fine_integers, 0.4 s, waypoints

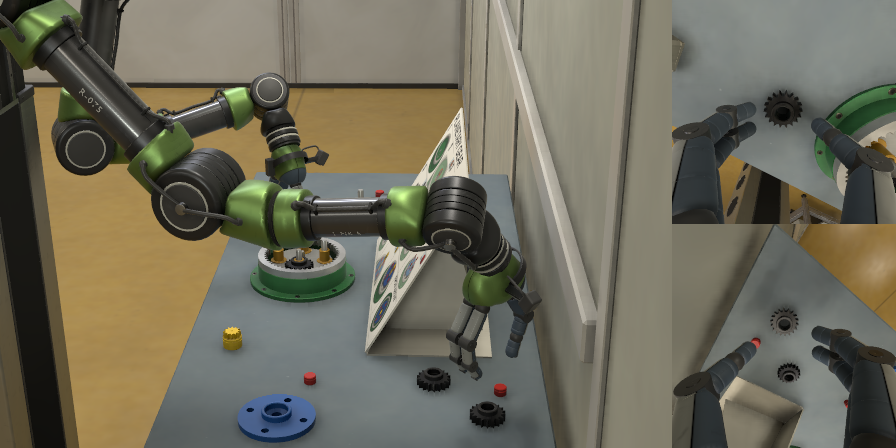R 728 -265 101, 0 0 -100, -70 -71 0, 58, tips 0 -38 146, 12 37 147, -12 37 147. L 339 278 44, 0 0 -100, 60 -80 0, 58, tips 0 38 146, 12 -37 147, -12 -37 147. Base. Camera 748 -1570 852, -16 91 -39, 99 16 -2
72815,-26491,10059,-29018,11964,-21,5846,0,-3841,14553,1151,3693,14710,-1151,3735,14681,33895,27792,4430,-29758,-9940,-6,5801,0,3807,14564,1151,-3702,14678,-1151,-3705,14666,0,0,0

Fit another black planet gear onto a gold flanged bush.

72822,-26510,10047,-29022,11965,-22,5841,0,-3804,14556,1152,3665,14716,-1151,3774,14684,33870,27812,1614,-30111,-8767,18,5789,0,3836,14566,1152,-3772,14682,-1151,-3655,14674,9,8,1
